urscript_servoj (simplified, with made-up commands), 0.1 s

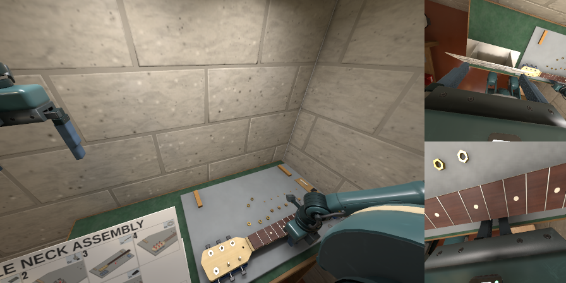R joints 28 94 -77 124 -119 48 -138, 229 -401 27, 0 2 -100, -1 -100 -2, 15. L joints 122 42 -91 99 117 -106 60, 414 184 448, 0 0 -100, 0 -100 0, 110. Torso joints 444. Base. Head -22 32. Camera 112 -33 610, 79 -32 -53, -37 -93 0
right: servoj([0.4849, 1.6383, -1.3370, 2.1686, -2.0713, 0.8433, -2.4115])
right: rq_move(221)
left: servoj([2.1348, 0.7376, -1.5961, 1.7223, 2.0484, -1.8489, 1.0474])
left: rq_move(0)
set_torso([0.444])
set_base([0.000, 0.000, 0.0000])
set_head([-0.3832, 0.5598])

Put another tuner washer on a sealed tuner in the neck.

right: rq_move(228)
